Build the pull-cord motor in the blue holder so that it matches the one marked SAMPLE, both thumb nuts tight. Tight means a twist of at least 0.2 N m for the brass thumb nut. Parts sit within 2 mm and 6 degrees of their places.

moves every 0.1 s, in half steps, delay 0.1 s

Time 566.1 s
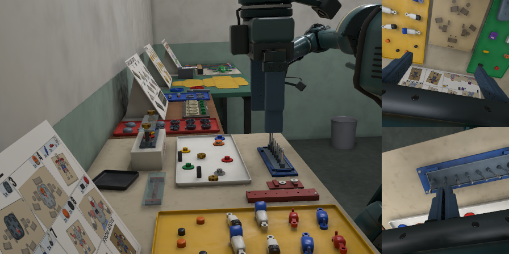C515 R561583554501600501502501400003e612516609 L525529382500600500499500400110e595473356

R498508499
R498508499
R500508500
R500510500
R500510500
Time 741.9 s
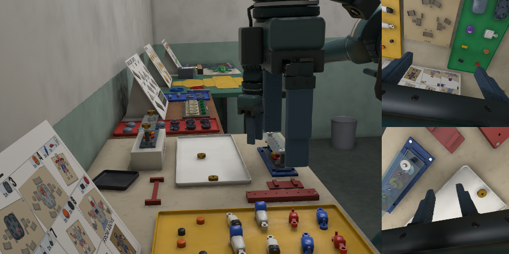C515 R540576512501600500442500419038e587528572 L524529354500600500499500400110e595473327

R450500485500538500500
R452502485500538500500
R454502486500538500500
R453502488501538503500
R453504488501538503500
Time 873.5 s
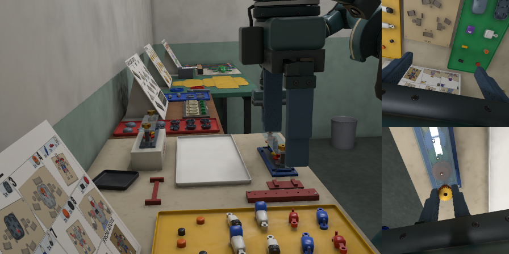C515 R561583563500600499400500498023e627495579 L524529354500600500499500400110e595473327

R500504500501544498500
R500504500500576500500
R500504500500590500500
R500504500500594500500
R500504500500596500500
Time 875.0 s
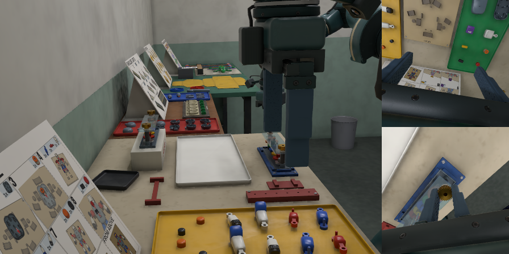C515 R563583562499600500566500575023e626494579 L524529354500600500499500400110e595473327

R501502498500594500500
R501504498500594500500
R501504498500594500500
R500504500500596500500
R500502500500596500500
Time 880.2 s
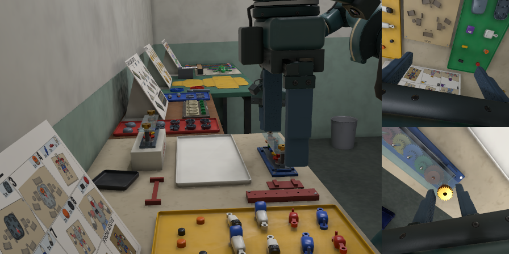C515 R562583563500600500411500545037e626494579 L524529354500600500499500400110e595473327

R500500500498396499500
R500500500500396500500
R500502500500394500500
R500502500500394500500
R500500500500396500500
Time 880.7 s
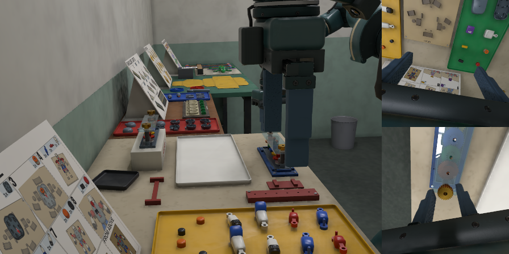C515 R561583563501600500413501451037e627494579 L524529354500600500499500400110e595473327

R500500500500396500500
R500500500500394500500
R500500500500402500500
R500500500500438500500
hold
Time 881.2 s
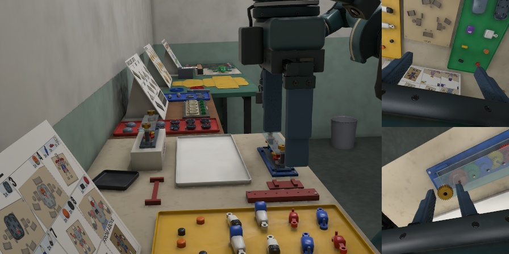C515 R561583562501600500486500401037e627494579 L524529354500600500499500400110e595473327

hold
hold
R500500500500500500463
hold
hold
hold
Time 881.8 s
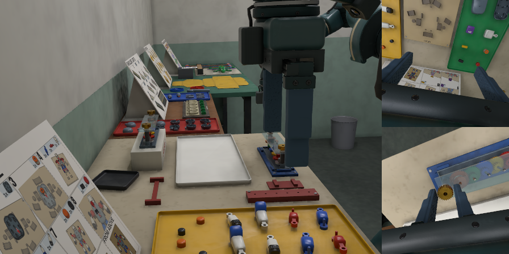C515 R561583562501600500490500400025e627494579 L524529354500600500499500400110e595473327

hold
hold
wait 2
R500500500500544500500
R500500500500588500500
R500500500500604500500
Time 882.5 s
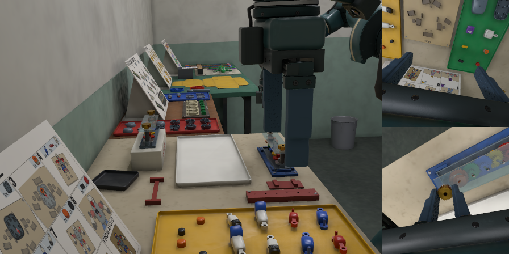C515 R561583562501600500468501405023e626494579 L524529354500600500499500400110e595473327

R500500500500604500500
R500500500500604500500e502506501
R500500500500606500500
R500500500500606500500
R500500500500604500500
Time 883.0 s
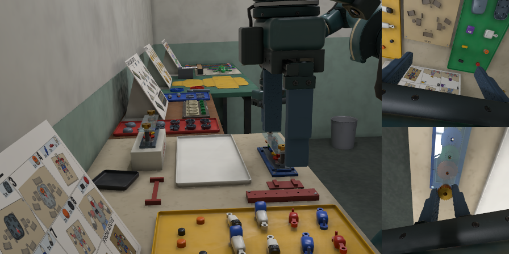C515 R561583563501600499404501473023e627494579 L524529354500600500499500400110e595473327

R500500500500604500500
R500500500500606500500
R500500500500606500500
R500502500500604500500
R500502500500604500500
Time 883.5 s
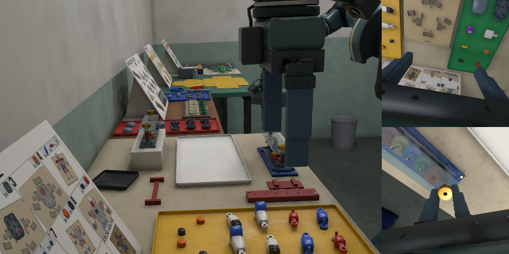C515 R562583563500600499424501565023e626494579 L524529354500600500499500400110e595473327

R500502500500606500500
R500502500500606500500
R500502500500606500500
R500502500500604500500
R500502500500604500500
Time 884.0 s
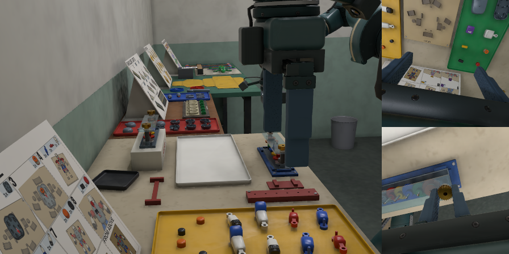C515 R563583563499600500512501599023e626493579 L524529354500600500499500400110e595473327

R500502500500606500500
R500502500500606500500
R500502500500604500500e502506501
R500502500500604500500e502506501
R500502500500606500500e502504501
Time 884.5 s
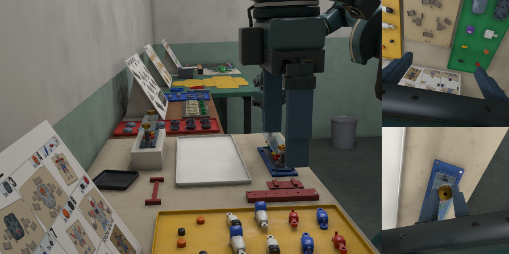C515 R563583562499600500589501545023e626493579 L524529354500600500499500400110e595473327

R500502500500606500500
R500502500500604500500
R500502500500604500500
R500502500500606500500
R500502500500598500500
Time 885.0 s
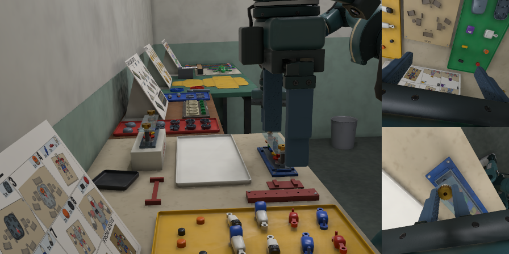C515 R562583561500600501587501451023e626494579 L524529354500600500499500400110e595473327

R500502500500562500500
hold
hold
R500502500500500500500
hold
R500502500500500500514
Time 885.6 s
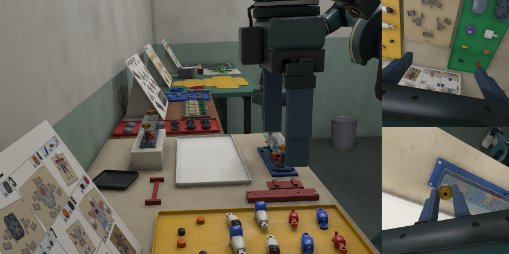C515 R562583561500600501563501422023e626493579 L524529354500600500499500400110e595473327

R500502500500498500513
hold
hold
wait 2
R500500500500458500500
R500500500500414500500
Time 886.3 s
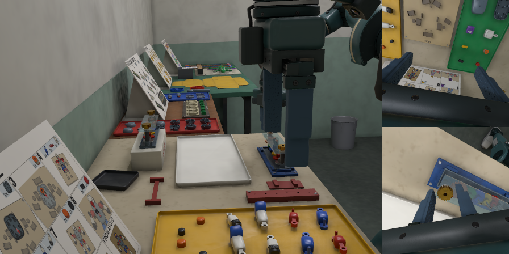C515 R562584561500600501563500423036e626493579 L524529354500600500499500400110e595473327

R500500500500396500500
R500500500500394500500
R500500500500394500500
R500500500500396500500
R500500500500396500500
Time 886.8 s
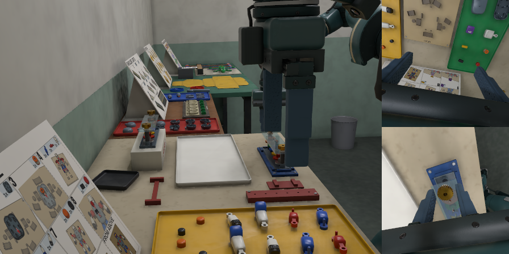C515 R563584561500600501600500502036e626493579 L524529354500600500499500400110e595473327

R500500500500396500500
R500500500500394500500
R500500500500394500500
R500500500500396500500
R500500500500396500500
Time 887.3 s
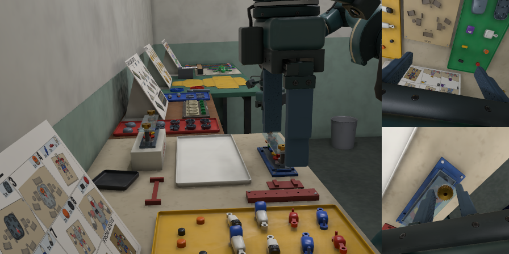C515 R563584562499600500554500584036e626493579 L524529354500600500499500400110e595473327

R500502500500394500500
R500502500498394499500
R500500500498396499500
R500500500500396500500
R500500500500396500500e504506501
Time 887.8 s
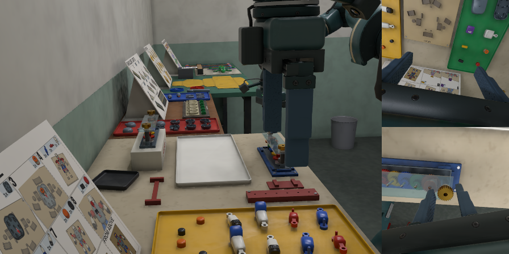C515 R562584563500600499460501592036e626494579 L524529354500600500499500400110e595473327

R500500500500394500500e504506501
R500500500500394500500e502502501
R500500500500396500500e502500501
R500500500500396500500
R500500500500396500500
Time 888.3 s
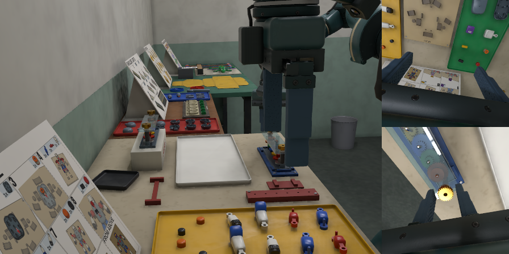C515 R561584563501600500402501518036e626494579 L524529354500600500499500400110e595473327

R501500498500394500500
R500500500500394500500
R500500500500396500500
R499502502500396500500
R500502500500394500500
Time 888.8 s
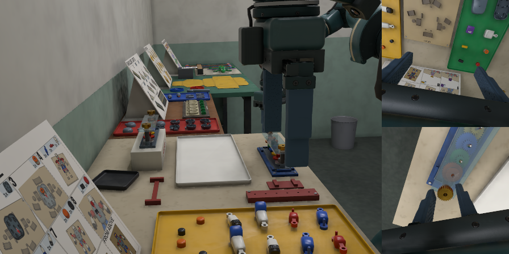C515 R561584562501600500430501428036e626494579 L524529354500600500499500400110e595473327

R500500500501402498500
R500500500501440498500
R500500500500478500500
hold
hold
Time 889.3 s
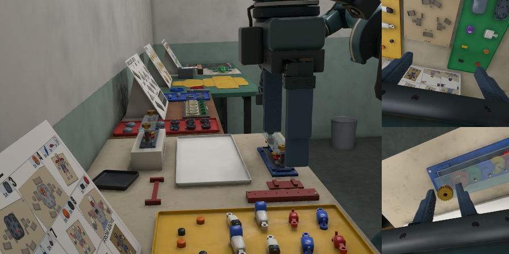C515 R561584562501600501490501400036e626494579 L524529354500600500499500400110e595473327

R500500500500502500464
hold
R500500500500500500500
hold
hold
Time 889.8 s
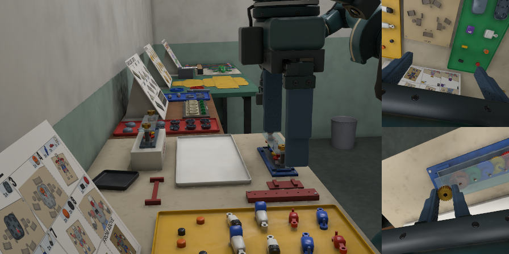C515 R561584562501600501490501401023e626494579 L524529354500600500499500400110e595473327

hold
R500500500500544500500
R500500500500588500500
R500500500500604500500
R500500500500604500500
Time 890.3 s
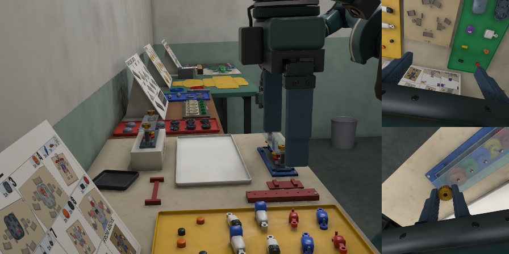C515 R561584562501600500450501413023e626494579 L524529354500600500499500400110e595473327

R500500500500604500500
R500500500500604500500
R500500500500606500500e504504501
R500500500500606500500
R500500500500604500500
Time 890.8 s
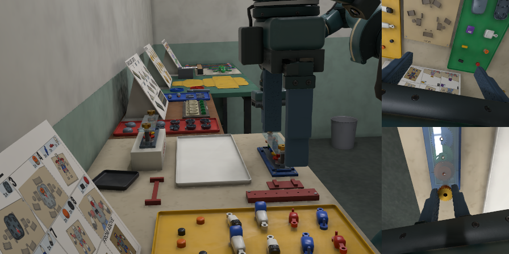C515 R561584563501600500400501493023e626494579 L524529354500600500499500400110e595473327

R500500500500604500500
R500500500500606500500
R500500500500606500500
R500500500500604500500
R500500500500604500500
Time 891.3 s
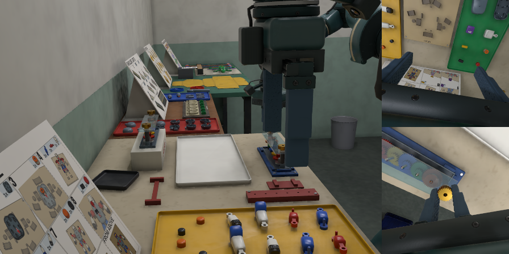C515 R562584563500600499438501579023e626494579 L524529354500600500499500400110e595473327

R500500500500606500500
R500500500500606500500
R500500500500604500500
R500500500500604500500
R500500500500606500500
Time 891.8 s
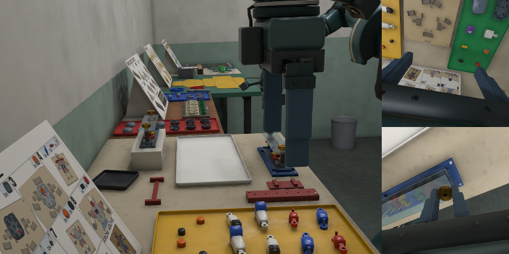C515 R563584563499600499531501595023e626494579 L524529354500600500499500400110e595473327

R500500500500606500500e502506501
R500500500500604500500
R498500499500604500500
R498500499500606500500
R500502500500606500500
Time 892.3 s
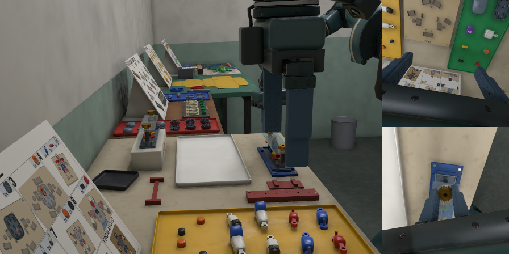C515 R563584562499600500596501527023e626494579 L524529354500600500499500400110e595473327

R500502500500604500500
R500502500500604500500
R500502500500606500500
R500500500500598500500
R500500500500562500500
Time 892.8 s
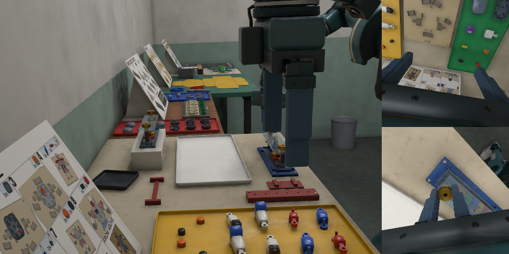C515 R562584561500600501576501435023e626494579 L524529354500600500499500400110e595473327

hold
R500500500500504500500
hold
hold
R500500500500500500514
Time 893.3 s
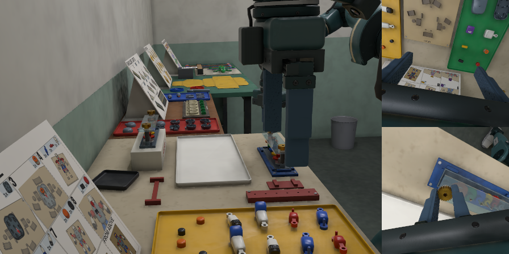C515 R562584561500600501563501422023e626493579 L524529354500600500499500400110e595473327

hold
hold
hold
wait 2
R500500500500456500500
R500500500500412500500
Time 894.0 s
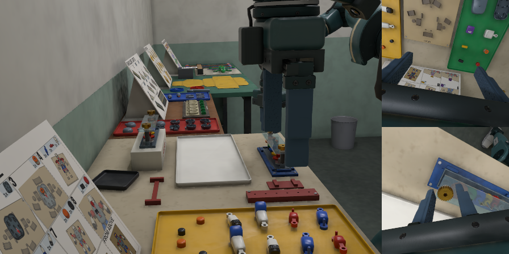C515 R562584561500600501563501422037e626493579 L524529354500600500499500400110e595473327

R500500500500396500500
R500500500500396500500
R500500500500394500500
R500500500500394500500
R500500500500396500500
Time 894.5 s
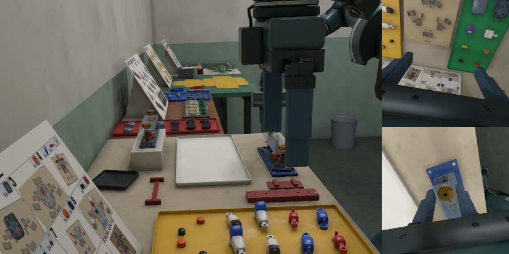C515 R562584561499600500600501502037e626493579 L524529354500600500499500400110e595473327

R500500500500396500500
R500500500500394500500
R500500500500394500500e504508501
R500500500500396500500
R500502500500396500500
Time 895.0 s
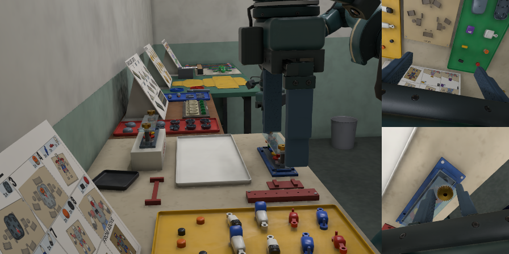C515 R563584562499600500554501584037e626494579 L524529354500600500499500400110e595473327

R500502500500394500500
R498500499500394500500
R498498499500396500500
R500500500500396500500
R502500501500396500500
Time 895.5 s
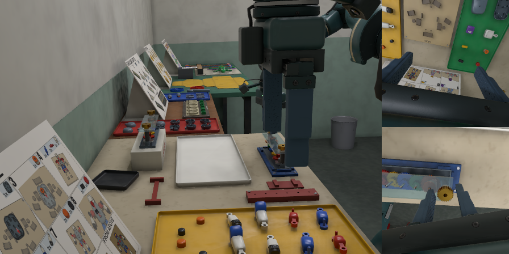C515 R562584563500600499460500592037e626495579 L524529354500600500499500400110e595473327

R502500501500396500500
R500500500500394500500
R498500499498394499500
R498500499498396499500
R500500500500396500500
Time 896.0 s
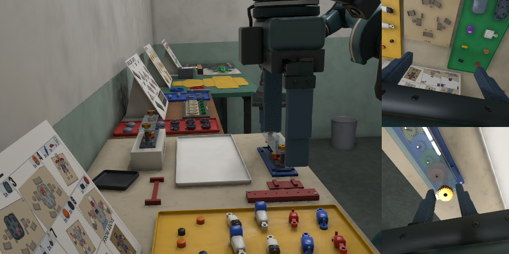C515 R561584563501600499402501518037e626494579 L524529354500600500499500400110e595473327

R500500500500394500500
R500500500500394500500
R500500500500396500500
R500500500500396500500
R500500500500396500500
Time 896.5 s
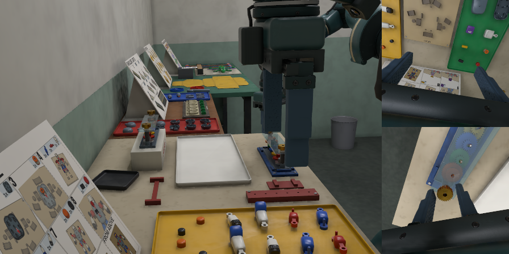C515 R561584562501600500431501428037e626494579 L524529354500600500499500400110e595473327

R500500500500402500500
R500500500500438500500
R500498500500478500500
hold
R500500500
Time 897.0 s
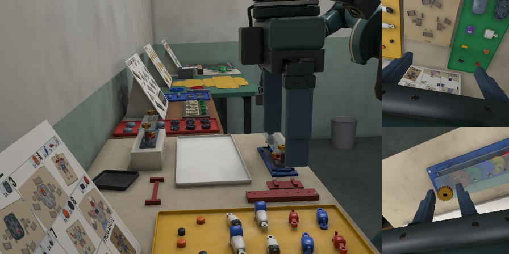C515 R561584562501600501490501400037e626494579 L524529354500600500499500400110e595473327

R500500500500500500463
hold
hold
hold
hold
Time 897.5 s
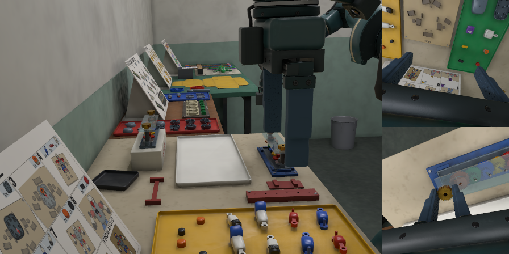C515 R561584562501600501490501400023e626494579 L524529354500600500499500400110e595473327

hold
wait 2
R500500500500528500500
R500500500500554500500
R500500500500562500500
R500500500500562500500e502508501
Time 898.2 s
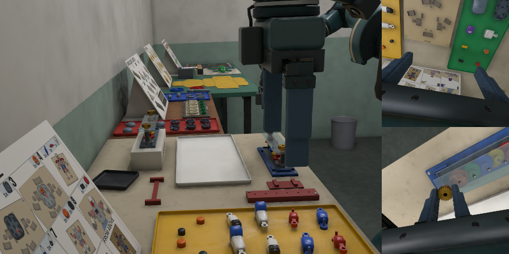C515 R561584562501600500471501404023e626494579 L524529354500600500499500400110e595473327

R500500500500564500500
R500500500500564500500
R500500500500564500500
R500500500500564500500
R500500500500564500500
